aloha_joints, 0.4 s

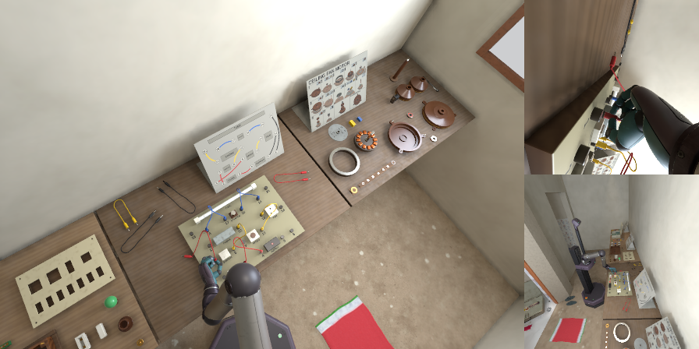R joints 4 70 23 121 19 -85 -91, 530 41 43, 59 -67 -45, 76 65 2, 0, tips 15 36 106, 19 56 108, 6 45 63, -10 43 56, -22 42 51. Torso joints 733. Base. Camera 355 14 1323, 35 -20 -91, -31 -95 9
[0.074, 1.220, 0.404, 2.105, 0.326, -1.476, -1.589, 0.00, 0.015, 0.036, 0.106, 0.019, 0.056, 0.108, 0.006, 0.045, 0.063, -0.010, 0.043, 0.056, -0.022, 0.042, 0.051, 0.733, 0.000, 0.000, 0.000]

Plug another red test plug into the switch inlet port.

[0.068, 1.195, 0.418, 2.132, 0.350, -1.483, -1.596, 0.12, 0.016, 0.028, 0.107, 0.017, 0.065, 0.107, 0.006, 0.044, 0.068, -0.010, 0.042, 0.060, -0.022, 0.041, 0.055, 0.733, 0.000, 0.000, 0.000]
